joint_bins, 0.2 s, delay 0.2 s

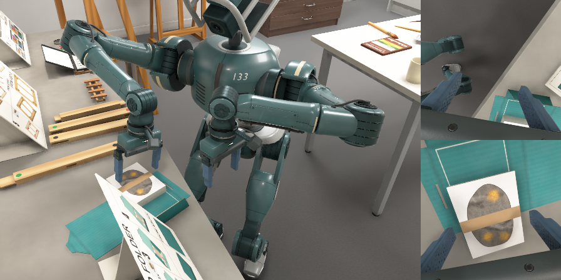R joints 123 30 -116 114 -78 74 7, 422 -112 68, 18 -7 -98, 92 -33 20, 110. L joints 111 39 -91 114 -71 94 -35, 383 127 122, 0 0 -100, 94 -34 0, 84. Torso joints 256. Base. Camera 1035 414 761, -72 -35 -60, -44 90 0

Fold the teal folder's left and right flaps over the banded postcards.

123 129 124 131 121 123 131 255 128 128 128 128 128 128 128 195 128 128 128 128
